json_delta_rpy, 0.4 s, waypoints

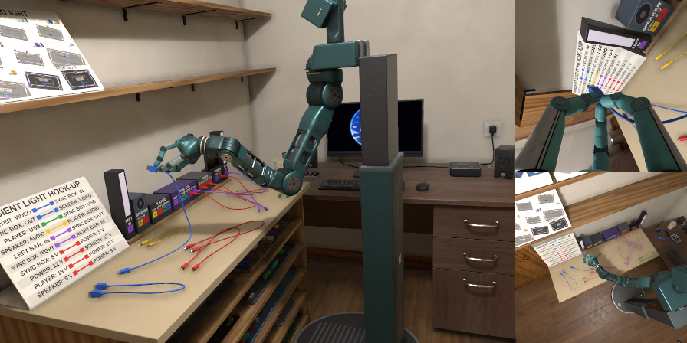R 520 428 1116, 78 45 -44, -55 14 -82, 3, tips 0 -14 152, 7 4 147, -7 4 147. Base. Camera -419 1508 1426, 45 -86 -25, -89 -45 -9

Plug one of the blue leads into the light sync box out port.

{"arm": {"position": {"x": 4.6, "y": -119.3, "z": 8.0}, "rotation": {"roll": 1.1, "pitch": -4.4, "yaw": -9.9}, "grip": 0.00, "thumb": {"thumb_x": 0.0, "thumb_y": 7.2, "thumb_z": -3.2}, "index": {"index_x": -14.6, "index_y": -7.8, "index_z": -10.8}, "middle": {"middle_x": 13.5, "middle_y": -7.7, "middle_z": -10.3}}}
